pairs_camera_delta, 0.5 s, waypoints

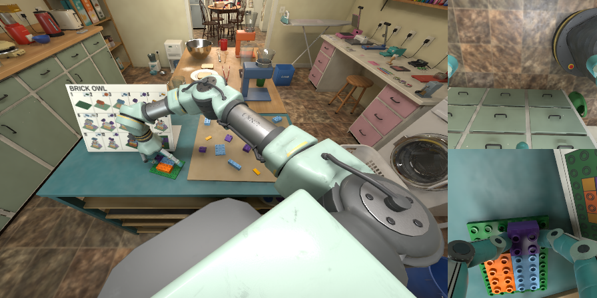R -284 44 667, 4 60 80, 78 -51 35, 85, tips 0 -18 147, 20 11 148, -95 55 130. L -539 230 245, 0 64 77, 85 -41 34, 142, tips 0 82 147, 71 -41 147, -71 -41 147. Base. Head -32 50. Camera 1432, 0 -64 -77

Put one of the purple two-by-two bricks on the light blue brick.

R: position x=-1 y=+1 z=+1 rotation rx=-0.2 ry=+0.0 rz=+0.0 grip=-15 thumb thumb_x=+0 thumb_y=+10 thumb_z=-4 index index_x=-12 index_y=-14 index_z=-8 middle middle_x=+0 middle_y=+0 middle_z=+0 | L: position x=+0 y=+0 z=+0 | base forward=+0 left=+0 turn_left=+0.0 | head pan=+0.1 tilt=+0.0
